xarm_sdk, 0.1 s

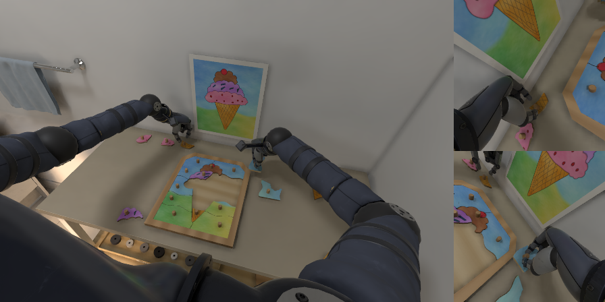R 645 -154 68, 1 0 -100, 92 39 0, 1, tips 15 34 124, 16 57 125, 6 45 63, -10 43 56, -22 42 51. L 725 163 48, 1 0 -100, -86 51 -1, 12, tips 15 -28 124, 15 -66 126, 6 -43 74, -10 -40 66, -21 -40 59. Base. Camera 62 -170 656, 71 16 -68, 25 -97 4
right.set_servo_cartesian([645.0, -153.9, 68.1, 179.8, 0.3, 113.1])
right.set_gripper_position(12)
right.move_thumb(15.5, 34.3, 123.7)
right.move_index(16.0, 56.5, 125.3)
right.move_middle(6.4, 45.0, 63.0)
right.move_ring(-10.3, 43.0, 55.7)
right.move_little(-22.0, 42.1, 50.8)
left.set_servo_cartesian([724.8, 163.4, 47.9, -179.7, 0.2, -120.3])
left.set_gripper_position(103)
left.move_thumb(15.0, -28.0, 124.2)
left.move_index(15.0, -66.1, 125.7)
left.move_middle(6.1, -43.2, 74.1)
left.move_ring(-9.9, -40.1, 66.0)
left.move_little(-21.1, -39.5, 59.2)
base.move(0.0, 0.0, 0.0)

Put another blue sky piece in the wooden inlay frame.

right.set_servo_cartesian([638.8, -147.8, 68.8, 179.7, 0.0, 122.1])
right.set_gripper_position(4)
right.move_thumb(16.1, 42.3, 121.6)
right.move_index(18.0, 48.3, 122.3)
right.move_middle(6.3, 45.0, 63.3)
right.move_ring(-10.1, 42.4, 56.0)
right.move_little(-21.3, 41.3, 51.4)
left.set_servo_cartesian([724.8, 163.4, 47.8, -179.7, 0.2, -120.3])
left.set_gripper_position(99)
left.move_thumb(15.0, -27.7, 124.1)
left.move_index(14.9, -65.8, 125.6)
left.move_middle(6.0, -43.3, 74.3)
left.move_ring(-9.9, -40.1, 65.9)
left.move_little(-20.9, -39.5, 59.3)
